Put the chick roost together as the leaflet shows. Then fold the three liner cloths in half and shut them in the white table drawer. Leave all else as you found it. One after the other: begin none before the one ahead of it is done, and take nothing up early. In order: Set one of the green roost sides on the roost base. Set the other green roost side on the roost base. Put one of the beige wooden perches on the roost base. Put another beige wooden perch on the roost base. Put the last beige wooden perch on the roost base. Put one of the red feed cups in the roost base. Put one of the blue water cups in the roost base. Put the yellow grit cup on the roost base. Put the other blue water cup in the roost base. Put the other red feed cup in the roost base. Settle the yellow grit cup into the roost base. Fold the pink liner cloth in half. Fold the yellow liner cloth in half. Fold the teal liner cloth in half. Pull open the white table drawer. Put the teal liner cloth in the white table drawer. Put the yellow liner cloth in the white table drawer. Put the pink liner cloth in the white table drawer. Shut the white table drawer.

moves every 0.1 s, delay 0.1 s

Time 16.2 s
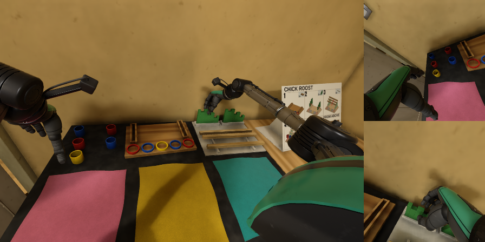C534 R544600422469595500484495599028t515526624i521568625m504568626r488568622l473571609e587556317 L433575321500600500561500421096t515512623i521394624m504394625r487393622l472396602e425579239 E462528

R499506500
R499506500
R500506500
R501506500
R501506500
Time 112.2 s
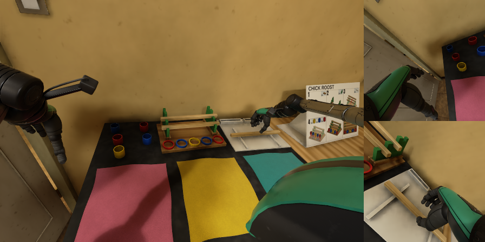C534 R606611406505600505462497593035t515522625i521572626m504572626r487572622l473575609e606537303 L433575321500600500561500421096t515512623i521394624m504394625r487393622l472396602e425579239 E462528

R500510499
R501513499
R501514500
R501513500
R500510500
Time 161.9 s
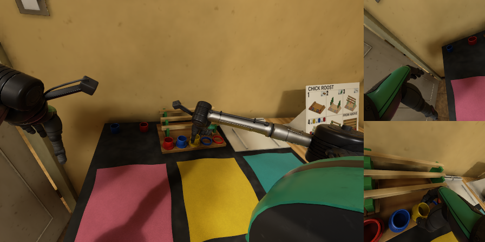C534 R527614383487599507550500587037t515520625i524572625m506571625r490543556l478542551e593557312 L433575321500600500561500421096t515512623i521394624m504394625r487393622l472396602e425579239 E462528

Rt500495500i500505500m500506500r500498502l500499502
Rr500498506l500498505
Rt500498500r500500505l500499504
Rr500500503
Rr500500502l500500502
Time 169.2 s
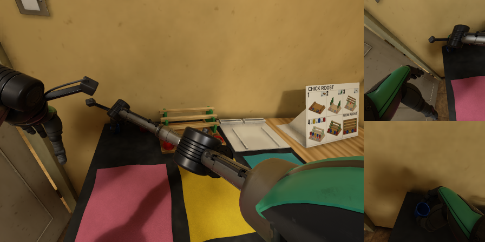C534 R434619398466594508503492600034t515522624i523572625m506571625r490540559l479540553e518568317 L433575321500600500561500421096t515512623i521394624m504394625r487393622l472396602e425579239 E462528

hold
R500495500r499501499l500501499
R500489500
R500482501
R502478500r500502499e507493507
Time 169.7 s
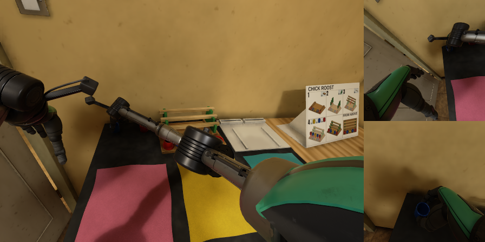C534 R434616398466594508503492600034t515522624i523572625m506571625r490542557l478542551e518568317 L433575321500600500561500421096t515512623i521394624m504394625r487393622l472396602e425579239 E462528

R506476495e517498509
R512477487500501500500e526504509
R519480477500502500500e535510508
R525480471500503500500e540511507
R533487470499505499500e543512504
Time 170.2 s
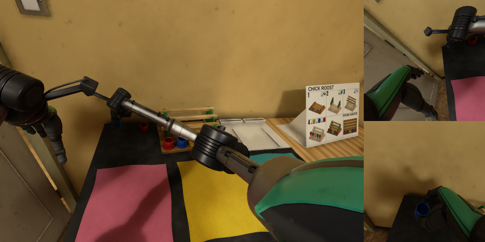C534 R440605392466593510505491599034t515522624i523572625m506570625r490543556l478542551e529569321 L433575322500600500561500421096t515512623i521394624m504394625r487393622l472396602e425579239 E462528

R539493474499506499500e543510502
R542498477499506500500e543508500
R543499478499507500500e543505498
R543499477499507500500
R543498478500507499500
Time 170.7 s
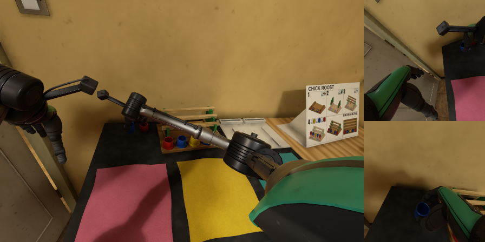C534 R460602379467593514516492598034t515522624i523572625m506570625r490543556l478542551e551573322 L433575321500600500561500421096t515512623i521394624m504394625r487393622l472396602e425579239 E462528

R542499478499507499500
R542499479499507499500
R543499483499506500500
R544499490500505500500e541484492
R546500499499504500500
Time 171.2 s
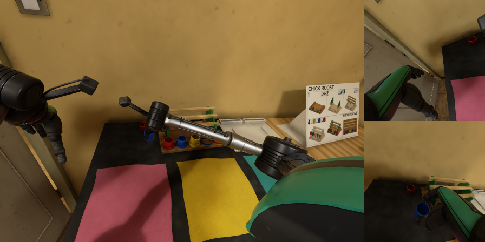C534 R482601369469593517527492596034t515522624i523572625m506570625r490543556l478542551e571572319 L433575321500600500561500421096t515512623i521394624m504394625r487393622l472396602e425579239 E462528

R547500506499503499500
R547501510499503499500
R546500511500503500500
R546500510500503500500
R547500510500503500500
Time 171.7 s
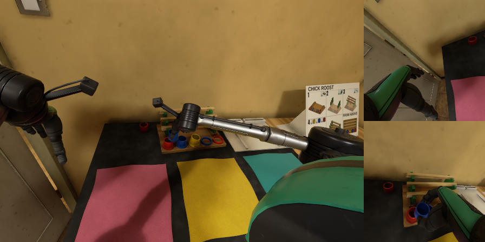C534 R506602373470593519533492594034t515522624i523572625m506570625r490543556l478542551e591559313 L433575321500600500561500421096t515512623i521394624m504394625r487393622l472396602e425579239 E462528

R547500510500503500500
R547500510500503500500
R547500510499503499500
R546501512
R540510516500502500500
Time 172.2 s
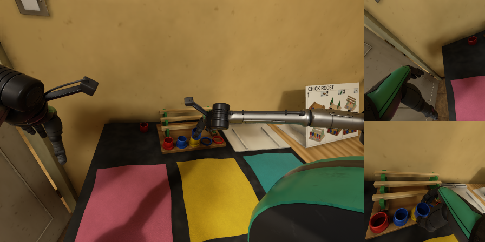C534 R530602379471594520538492592034t515522624i523572625m506570625r490543556l478542551e604534305 L432575322500600500561500421096t515512623i521394624m504394625r487393622l472396602e425579239 E462528

R532518520
R521521517
R511518511
R504512505
R500507502
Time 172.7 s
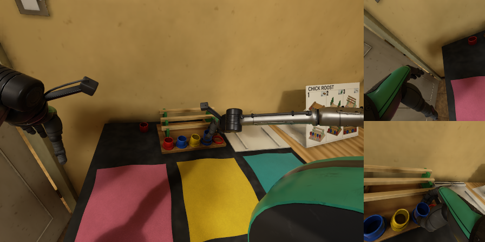C534 R542610386471594520539492592034t515522624i523572625m506570625r490543556l478542551e604530303 L432575321500600500561500421096t515512623i521394624m504394625r487393622l472396602e425579239 E462528

hold
hold
hold
R499500500
R499501500
R500502500
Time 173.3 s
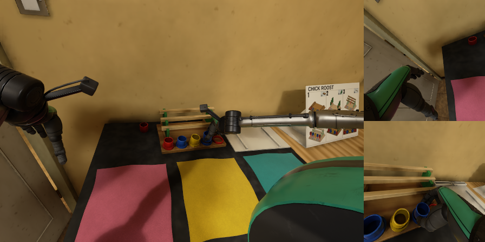C534 R542612387471594520539492592034t515522624i523572625m506570625r490543556l478542551e604532304 L432575322500600500561500421096t515512623i521394624m504394625r487393622l472396602e425579239 E462528

R500503500
R500503499
R500503499
R500504500
R500504500
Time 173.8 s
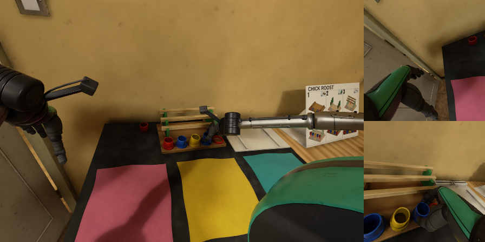C534 R542614387471594521539492592034t515522624i523572625m506570625r490543556l478542551e604533304 L432575322500600500561500421096t515512623i521394624m504394625r487393622l472396602e425579239 E462528

R500504500
R500504500
R500504499
R501504499
R500499500
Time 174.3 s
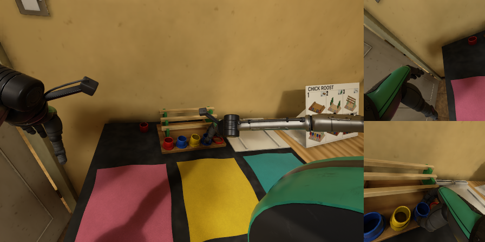C534 R542615387471593521539492592034t516522624i523572625m506570625r490543556l478542551e604534305 L432575322500600500561500421096t515512623i521394624m504394625r487393622l472396602e425579239 E462528

R500499500
hold
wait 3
Rt499507499i500496500m499496500
Rt500502500i500499500m500499500
R501501499t500499500i500501500m500501500
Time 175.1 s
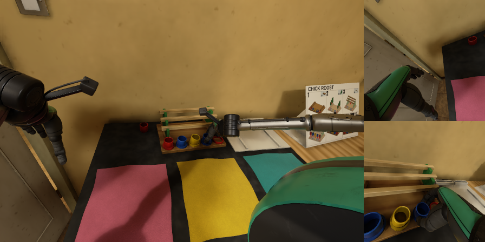C534 R542615387471594521539492592034t516522624i524572625m506571625r490543556l478542551e604534305 L432575322500600500561500421096t515512623i521394624m504394625r487393622l472396602e425579239 E462528

Rt500499500i500502500m501502500
R500501500t500498500i500502500m500502500
Rt500498500i500503500m500503500
R500499500t500495500i500504500m500505500r500499502l500499501
Rm500505500r500497503l501498505
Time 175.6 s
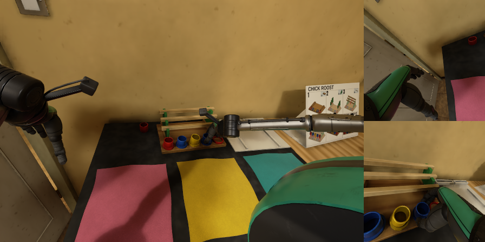C534 R542616387471594520539492592040t516519625i524575625m506574625r490543556l478542551e604534305 L432575321500600500561500421096t515512623i521394624m504394625r487393622l472396602e425579239 E462528

Rr500499505l500499503
Ri500501500r500499503l501498503
Rr500500502l501498503
Rr500499505
Rt499500500l500500502
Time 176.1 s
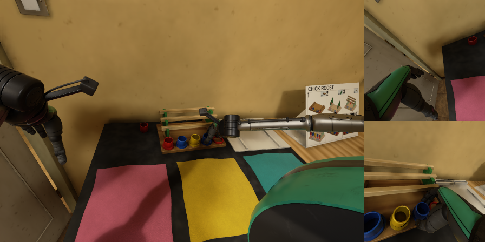C534 R542615387471594521539492592048t516515625i524578625m507578625r490541561l479539557e604534304 L433575322500600500561500421096t515512623i521394624m504394625r487393622l472396602e425579239 E462528

Rr500500504l500500502
hold
Rl500500501
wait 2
R500497500
R500494500
R500490500
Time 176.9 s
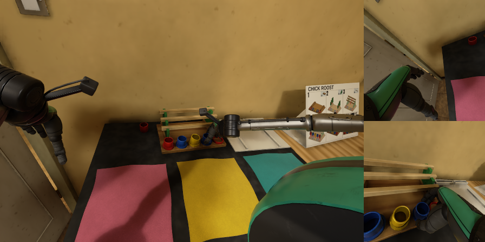C534 R542615387471594520539492592048t515515625i524578625m507578625r490540566l478538559e604534304 L432575321500600500561500421096t515512623i521394624m504394625r487393622l472396602e425579239 E462528

R500488499
R500487499
R500488499
R500489499
R500492499
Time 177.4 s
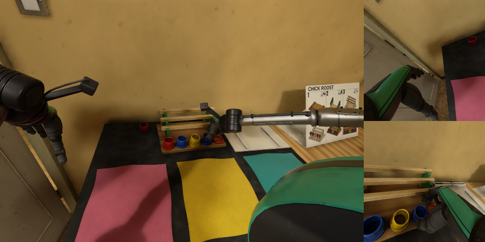C534 R542610386471594521539492592048t515515625i524578625m507578625r490540566l478538559e604530303 L432575322500600500561500421096t515512623i521394624m504394625r487393622l472396602e425579239 E462528

R500495500
R500498500
hold
hold
R493497494500499499500t500495500i500505500m500505500
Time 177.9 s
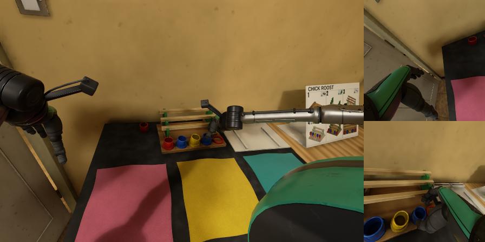C534 R542607386471594521539492592048t515515625i524578625m507578625r490540566l478538559e605528303 L432575321500600500561500421096t515512623i521394624m504394625r487393622l472396602e425579239 E462528

R484495487499497498500t500494500i500506500m500506500
R472493483498494497500
R464494482498492496500
R457495485498491495500i500501500
R454497489498490494500
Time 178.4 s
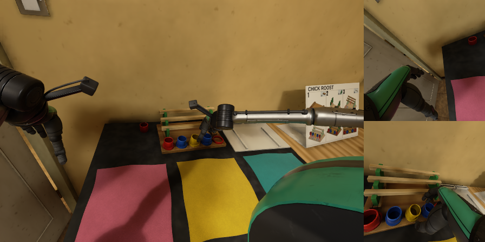C534 R530605379474595516530492595059t515510625i524584625m507584625r490540566l478538559e604532304 L433575322500600500561500421096t515512623i521394624m504394625r487393622l472396602e425579239 E462528

R452499492498490494500
R452499492498490494500
R452499492498490494500
R452498492498490493500
R452499492498490493500
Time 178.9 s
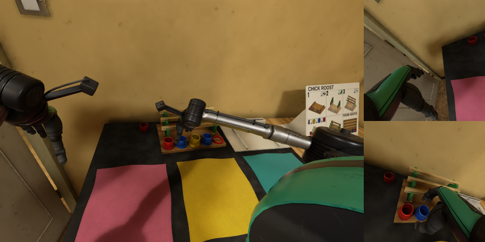C534 R506604374483598508512494599060t515509625i524584625m507584625r490540566l478538559e593558312 L432575321500600500561500421096t515512623i521394624m504394625r487393622l472396602e425579239 E462528

R452499492498490494500e457524515
R452499493498490494500e456516514
R453499496498490494500
R456500508498490495500
R460502521499491495500
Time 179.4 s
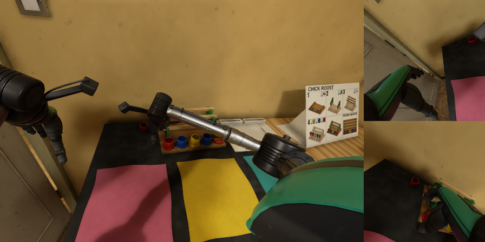C534 R481604371494600502493498600060t515509625i524584625m507584625r490540566l478538559e569571320 L432575322500600500561500421096t515512623i521394624m504394625r487393622l472396602e425579239 E462528

R466503530499492496500
R471504535499494497500
R482504541500497499500
R490505544501499500500
R496508546
